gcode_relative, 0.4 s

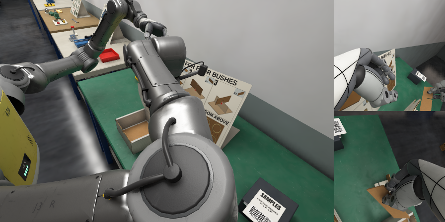R 565 -80 215, 35 31 -88, -59 -66 -46, 0, tips 17 44 134, 26 58 136, 7 58 135, -11 46 60. L 624 225 349, -26 -79 -55, -96 29 3, 22, tips 15 -32 134, 26 -70 135, 7 -69 135, -11 -43 71. Base. Camera 371 -467 624, 30 71 -63, 92 -39 0

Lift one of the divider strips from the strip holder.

T1 G91 G1 X6.1 Y8.8 Z37.4 A-3.5 B-11.1 C11.3 S0.0
T2 G91 G1 X15.2 Y-38.7 Z0.3 A-14.7 B1.8 C-4.0 S23.9
T2 M100 (thumb) 0.3 -2.8 -1.1
T2 M100 (middle) -0.8 0.6 -0.5
